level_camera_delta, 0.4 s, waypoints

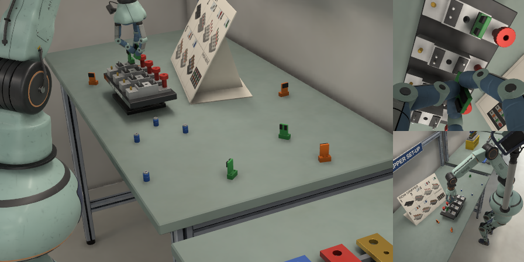R -216 570 1770, 4 100 2, 96 -5 27, 10, tips 0 -7 141, 15 1 144, -17 4 145. Base. Camera 724, -3 43 90, 100 6 0

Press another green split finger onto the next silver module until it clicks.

R496516504500497500490t500500500i485499493m516497493 B500500500
